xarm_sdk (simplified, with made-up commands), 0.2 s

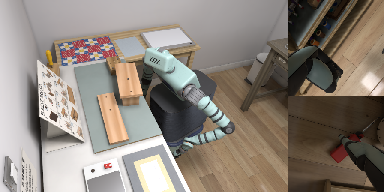R 243 -374 113, 53 -58 -62, -42 46 -78, 25, tips 46 87 63, 22 121 81, 4 129 86. L 264 319 339, -28 12 -95, -88 38 30, 0, tips 18 -37 68, 15 -39 104, 5 -37 62. Base. Camera 1049 866 1867, -43 -57 -70, -82 57 5
right.set_servo_cartesian([243.1, -373.6, 112.7, -128.5, 0.1, -137.5])
right.set_gripper_position(263)
right.move_thumb(46.3, 87.4, 62.6)
right.move_index(22.3, 121.1, 81.0)
right.move_middle(3.6, 128.9, 85.8)
left.set_servo_cartesian([264.4, 319.5, 338.8, 162.5, -0.2, -113.3])
left.set_gripper_position(0)
left.move_thumb(18.0, -36.9, 67.6)
left.move_index(14.7, -38.7, 104.1)
left.move_middle(4.8, -36.9, 62.4)
base.move(0.0, 0.0, 0.0)

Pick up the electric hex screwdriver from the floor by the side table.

right.set_servo_cartesian([242.8, -373.3, 113.1, -128.5, 0.0, -137.5])
right.set_gripper_position(266)
right.move_thumb(45.7, 87.9, 62.7)
right.move_index(22.3, 122.2, 80.2)
right.move_middle(4.1, 129.0, 85.6)
left.set_servo_cartesian([264.3, 319.4, 338.9, 162.5, -0.2, -113.3])
left.move_thumb(18.0, -37.2, 67.7)
left.move_index(14.0, -39.7, 104.4)
left.move_middle(4.9, -36.9, 62.3)
base.move(0.0, -0.1, 0.0)
